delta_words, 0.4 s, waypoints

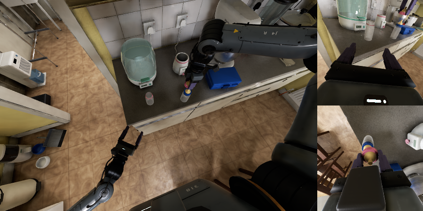R 178 517 351, 0 100 0, -12 0 99, 46. L -140 621 97, 35 14 93, 93 0 -36, 80. Base. Camera 704, 0 92 38, 100 0 0

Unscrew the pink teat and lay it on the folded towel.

R right 0 close 10 L right 0 B500460500
